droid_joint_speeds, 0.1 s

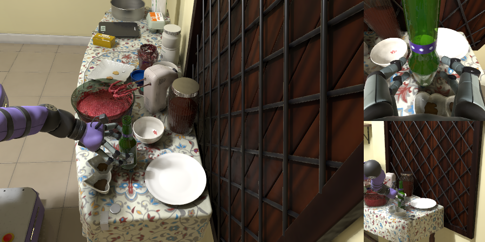R joints -110 -70 -119 135 13 -48 17, 580 -94 80, 82 3 -57, 4 -100 0, 71, tips 18 -44 147, 18 43 147, -18 43 147, -18 -43 147. Torso joints 511. Camera 609 -669 769, 17 70 -69, 99 -13 11

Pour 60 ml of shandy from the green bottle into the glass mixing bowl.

[0.00, 0.00, 0.00, 0.00, 0.00, 0.00, 0.00, 0.56, 0.000, 0.061, 0.000, 0.000, -0.062, -0.010, 0.000, -0.062, -0.010, 0.000, 0.062, -0.010, 0.000]
